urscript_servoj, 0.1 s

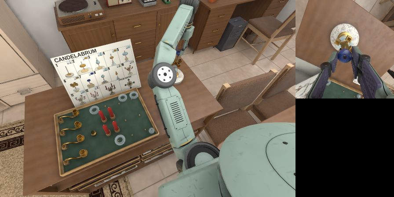R joints -12 118 88 54 67 108 8, 798 -195 224, 0 0 -100, -81 -58 0, 30. Torso joints 615. Base. Camera 211 206 763, 52 -19 -83, -32 -95 2
servoj([-0.2037, 2.0652, 1.5287, 0.9459, 1.1761, 1.8833, 0.1328])
rq_move(191)
set_torso([0.615])
set_base([0.000, 0.000, 0.0000])

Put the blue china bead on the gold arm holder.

servoj([-0.2136, 2.0574, 1.5277, 0.9664, 1.1763, 1.8723, 0.1253])
rq_move(201)
set_base([0.000, 0.000, -0.0001])
